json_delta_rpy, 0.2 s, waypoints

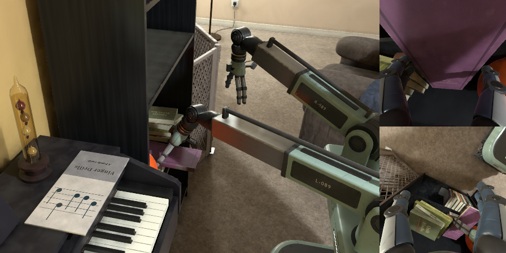R 511 -500 232, 0 0 -100, -50 87 0, 126, tips 0 -75 146, 12 74 147, -12 74 147. L 738 -236 69, 49 -13 -86, 16 99 -6, 126, tips 0 85 140, 12 -71 146, -12 -65 147. Camera 431 952 954, 15 -84 -53, -98 -20 4

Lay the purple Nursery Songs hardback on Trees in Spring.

{"right": {"position": {"x": -0.1, "y": 0.0, "z": 0.1}}, "left": {"position": {"x": -26.6, "y": -0.6, "z": 13.1}, "thumb": {"thumb_x": 0.0, "thumb_y": -0.4, "thumb_z": 0.0}, "index": {"index_x": 0.0, "index_y": -0.1, "index_z": -0.1}, "middle": {"middle_x": 0.0, "middle_y": -0.9, "middle_z": 0.3}}}
